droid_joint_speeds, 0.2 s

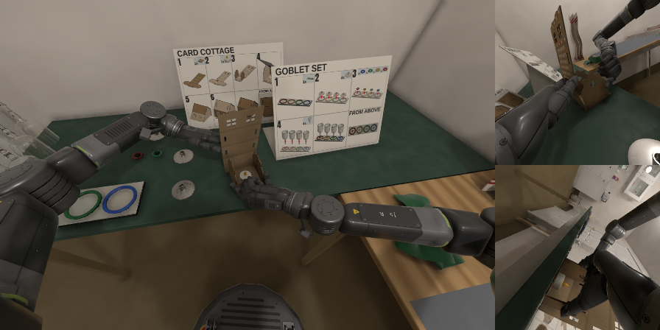R joints 73 47 -95 125 -27 -19 8, 461 16 47, 89 41 -21, -42 91 0, 63, tips 16 -6 125, 15 100 125, 6 43 73, -10 41 65, -21 40 59. L joints 83 40 -77 65 140 -77 -66, 539 145 43, -30 -40 -87, -12 92 -38, 30, tips 56 -103 75, 26 -143 97, 4 -153 102, -18 -144 98, -39 -121 88. Torso joints 177. Base. Head 3 40. Camera 163 5 473, 64 4 -77, 5 -100 -1

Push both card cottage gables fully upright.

[0.00, 0.00, 0.00, 0.00, 0.00, 0.00, 0.00, 0.36, 0.000, 0.000, 0.000, 0.000, 0.000, 0.000, 0.000, 0.000, 0.000, 0.000, 0.000, 0.000, 0.000, 0.000, 0.000, -0.02, -0.02, 0.00, -0.02, 0.03, -0.07, 0.04, 0.69, 0.000, 0.000, 0.000, 0.000, 0.000, 0.000, 0.000, 0.000, 0.000, 0.000, 0.000, 0.000, 0.000, 0.000, 0.000, 0.000, 0.000, 0.000, 0.00, 0.00, 0.00]
